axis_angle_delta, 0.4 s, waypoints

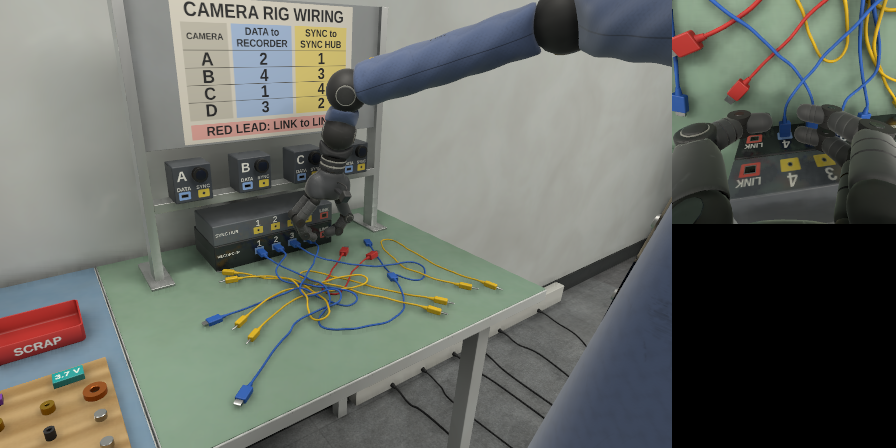R 930 -166 853, 14 12 -98, 7 99 13, 27, tips 0 -26 159, 15 24 160, -15 24 160. Base. Camera 63 336 1296, 78 -50 -38, -53 -85 2

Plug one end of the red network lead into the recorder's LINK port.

position: -3.9 -2.9 2.7; rotation: -0.13 0.02 -0.99 29.8; thumb: 0.0 0.0 0.0; index: 0.0 0.1 0.0; middle: 0.0 0.0 0.0
base: 0.0 0.0 0.0
